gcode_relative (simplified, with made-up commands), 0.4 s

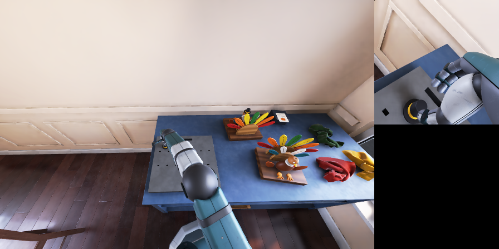R -25 750 105, -11 1 -99, 6 100 0, 44, tips 15 17 124, 21 76 125, 4 76 126. Base. Head 70 50. Camera -34 245 855, 22 60 -77, 94 -34 0

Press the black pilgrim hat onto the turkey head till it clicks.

G91 G1 X-1.1 Y-1.4 Z-44.8 A0.0 B0.0 C0.0 S44.2
